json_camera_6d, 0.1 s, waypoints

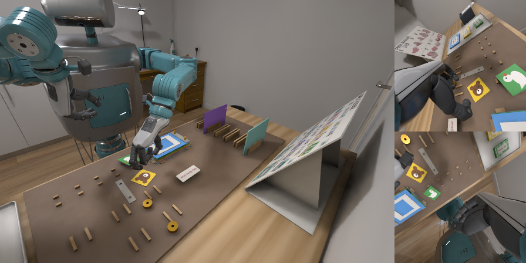R -298 -68 515, 24 6 97, -55 83 9, 12, tips 15 33 125, 21 60 125, 4 61 126. L -145 88 530, -3 85 53, 40 -47 79, 37, tips 15 -11 112, 15 -82 113, 6 -44 74. Base. Camera 1230, 4 -86 -52
{"right": {"position": [-0.298, -0.068, 0.515], "rotation": [0.799, 0.553, -0.235, -0.549, 0.831, 0.087], "gripper": 0.012, "thumb": [0.015, 0.033, 0.125], "index": [0.021, 0.060, 0.125], "middle": [0.004, 0.061, 0.126]}, "left": {"position": [-0.145, 0.088, 0.530], "rotation": [-0.918, -0.233, 0.322, 0.396, -0.473, 0.787], "gripper": 0.037, "thumb": [0.015, -0.011, 0.112], "index": [0.015, -0.082, 0.113], "middle": [0.006, -0.044, 0.074]}, "base": [0.000, 0.000, 0.000]}

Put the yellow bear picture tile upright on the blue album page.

{"right": {"position": [-0.297, -0.068, 0.515], "rotation": [0.799, 0.552, -0.241, -0.546, 0.832, 0.096], "gripper": 0.013, "thumb": [0.015, 0.033, 0.125], "index": [0.021, 0.060, 0.125], "middle": [0.004, 0.060, 0.125]}, "left": {"position": [-0.150, 0.094, 0.524], "rotation": [-0.924, -0.225, 0.309, 0.380, -0.462, 0.801], "gripper": 0.036, "thumb": [0.015, -0.011, 0.112], "index": [0.015, -0.083, 0.113], "middle": [0.006, -0.043, 0.074]}, "base": [0.000, 0.000, 0.000]}
